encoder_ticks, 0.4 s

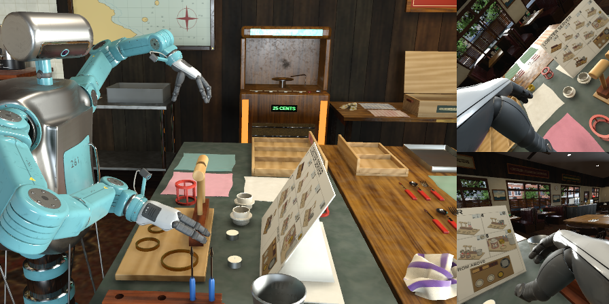R joints 72 57 -100 138 -10 -95 157, 482 -230 135, 73 31 -62, 53 -82 22, 52, tips 15 13 125, 21 80 125, 4 81 125. L joints 12 112 19 120 105 -66 29, 411 349 353, 0 0 -100, -99 15 0, 96, tips 15 12 123, 21 -106 124, 4 -106 125. Torso joints 327. Base. Camera 567 -1133 601, -1 96 -28, 100 2 1
2865,2701,908,3613,1938,966,3833,52,15,13,125,21,80,125,4,81,125,2187,3321,2264,3415,3239,1293,2379,96,15,12,123,21,-106,124,4,-106,125,327,0,0,2048

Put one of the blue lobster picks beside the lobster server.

2655,2787,1012,3611,1767,966,3972,53,15,13,125,21,80,125,4,81,125,2186,3322,2264,3414,3239,1294,2379,96,15,12,123,21,-106,124,4,-106,125,327,0,0,2048
